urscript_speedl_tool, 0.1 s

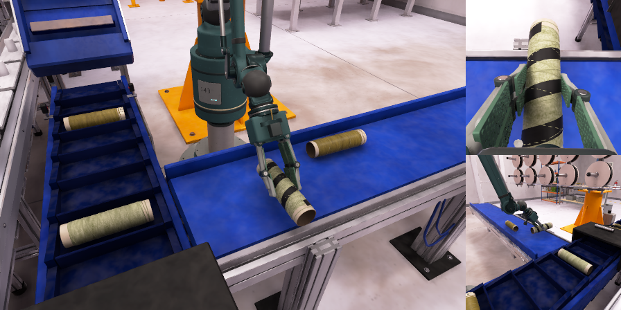R 149 600 611, 26 76 -60, -92 0 -39, 60. Camera 684, 1 62 78, 100 -1 0

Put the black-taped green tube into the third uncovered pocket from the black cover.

speedl(in_tool([0.095, 0.042, -0.141, 0.00, 0.00, 0.00]), a=5)
rq_move(179)
